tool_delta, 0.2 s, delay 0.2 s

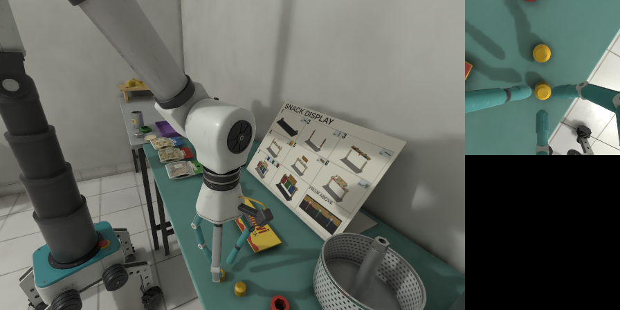R -10 398 295, 0 100 0, -90 0 -44, 27, tips 0 -22 197, 16 10 197, -16 9 197. Base. Camera 441, 2 45 89, 100 -4 0

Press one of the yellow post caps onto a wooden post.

R501500526500500500513t500496502i506504502m493504502 B500500500
